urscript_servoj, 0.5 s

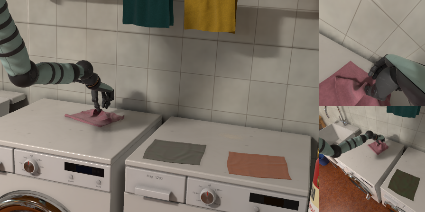R joints 11 22 67 1 -44 0, 632 -118 38, 14 -3 -99, 96 -22 15, 26, tips 15 26 124, 22 68 125, 5 68 125, -11 40 66, -27 38 59. Torso joints 485. Base. Camera -1183 -929 621, 92 28 -28, 30 -95 5
servoj([0.1985, 0.3867, 1.1773, 0.0250, -0.7723, -0.0011])
rq_move(185)
set_thumb([0.015, 0.026, 0.124])
set_index([0.022, 0.068, 0.125])
set_middle([0.005, 0.068, 0.125])
set_ring([-0.011, 0.040, 0.066])
set_little([-0.027, 0.038, 0.059])
set_torso([0.485])
set_base([0.000, 0.000, 0.0000])

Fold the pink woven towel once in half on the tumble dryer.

servoj([0.3078, 0.3171, 1.4362, -0.2071, -1.0343, 0.0518])
rq_move(196)
set_thumb([0.015, 0.029, 0.124])
set_index([0.022, 0.064, 0.125])
set_middle([0.005, 0.064, 0.125])
set_ring([-0.012, 0.040, 0.065])
